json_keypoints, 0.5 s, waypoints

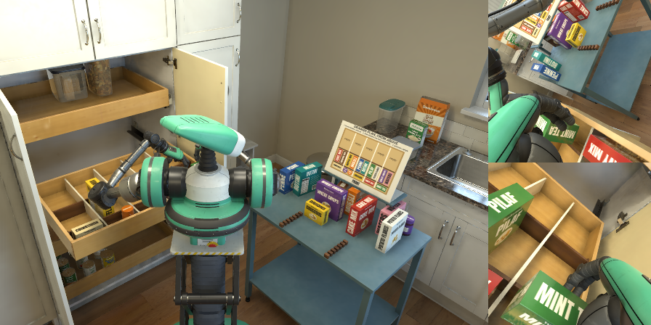R 524 54 1094, -1 -1 -100, 76 65 -1, 43, tips 15 18 124, 23 76 125, 6 76 125, -10 43 56, -22 42 51. L 390 172 1134, 21 4 -98, -17 98 0, 61, tips 15 -9 125, 23 -85 126, 7 -85 126, -10 -40 66, -21 -39 59. Base. Camera -1276 -62 2153, 86 -5 -50, -3 -100 4
{"right": {"points": [525.0, 55.7, 1214.3, 500.3, 34.1, 1094.6, 548.3, 74.9, 1094.0], "thumb": [14.6, 17.8, 124.2], "index": [23.4, 75.6, 125.3], "middle": [6.3, 75.8, 124.9], "ring": [-10.3, 43.0, 55.7], "little": [-22.0, 42.0, 50.6]}, "left": {"points": [365.5, 167.1, 1251.1, 383.4, 211.8, 1133.9, 397.5, 131.6, 1133.8], "thumb": [15.4, -8.9, 124.6], "index": [23.4, -85.1, 125.6], "middle": [6.9, -85.4, 125.7], "ring": [-10.2, -40.2, 65.9], "little": [-21.1, -39.2, 59.5]}, "base": [0.0, 0.0, 0.000]}

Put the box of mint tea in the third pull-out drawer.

{"right": {"points": [521.1, 54.3, 1182.2, 504.2, 38.1, 1062.1, 541.3, 69.0, 1062.4], "thumb": [19.4, 60.0, 109.0], "index": [21.9, 52.6, 119.3], "middle": [5.2, 54.7, 117.7], "ring": [-10.5, 43.3, 55.6], "little": [-21.6, 42.0, 50.5]}, "left": {"points": [365.3, 166.6, 1251.3, 383.2, 211.1, 1134.0, 397.3, 131.2, 1133.9], "thumb": [15.3, -9.1, 124.6], "index": [23.8, -85.3, 125.6], "middle": [6.9, -86.3, 125.7], "ring": [-10.2, -40.3, 65.9], "little": [-21.0, -38.5, 60.1]}, "base": [0.0, 0.1, 0.000]}
